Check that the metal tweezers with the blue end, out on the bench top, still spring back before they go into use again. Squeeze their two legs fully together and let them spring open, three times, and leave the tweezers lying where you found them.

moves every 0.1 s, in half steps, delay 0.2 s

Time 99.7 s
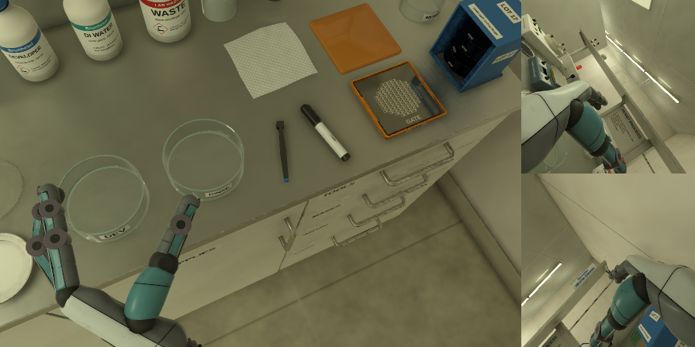C565 R621602367409488539541466585119t521487652i530630654m506630655e712709277 L469606287503483598599512499119t521513652i530370654m506370654e510722184

hold
Lt509496502i500496498m500499500
Lt546468501i502482492m500489498
Lt571431484i504471484m500472494
Lt562400459i506465476m500458485
Lt514393442i506471475m501456475
Lt480422453i504479480m501470478
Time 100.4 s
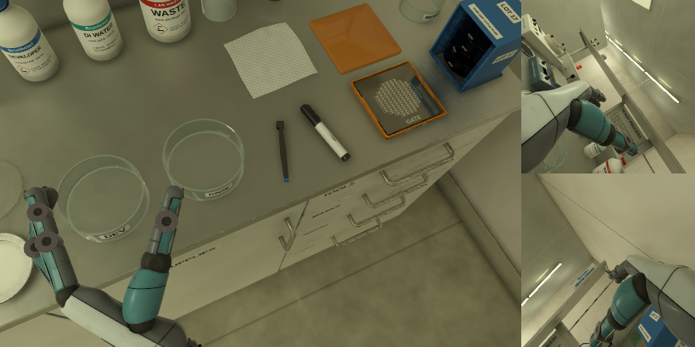C565 R621602367409488539541466585119t521487652i530630654m506630655e712709277 L469606287503483598599512499099t582468647i533349643m506350651e510722184

Lt476463478i502492492m500488490
Lt487490496i499499499m500501501
Lt496510509i491528521m499528519
Lt490527515i489570531m499593519
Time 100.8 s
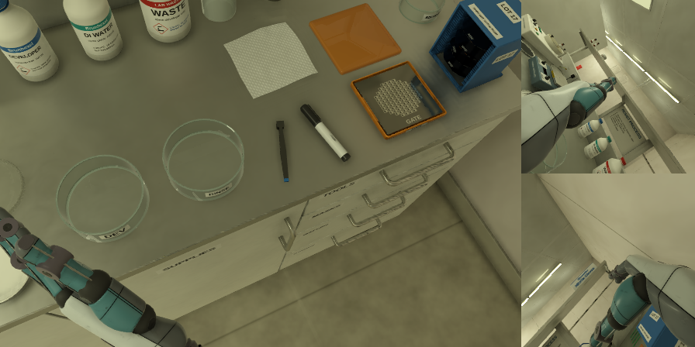C565 R621602367409488539541466585119t521487652i530630654m506630655e712709277 L469606287503483598599512499034t579376594i537329627m506313629e510722184

Lt477544513i491596523m502622476
Lt463553499i497576507m503593448
Lt465544491i500537497m503539450
Lt478525493i500512497
